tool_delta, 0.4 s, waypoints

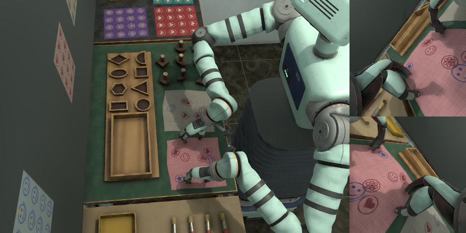R 101 1071 572, 0 100 0, -98 0 -21, 44, tips 13 11 105, 18 67 105, 4 67 105. L 115 1071 409, 0 100 0, 100 0 -4, 44, tips 13 -11 105, 18 -67 105, 4 -68 105. Base. Camera 1095, 3 85 53, 100 -3 0

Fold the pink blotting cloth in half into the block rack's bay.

R500500501500500500501t500500499i500500500m500500500 L500500502500500500499t500500499i500499500m500500500 B500500500
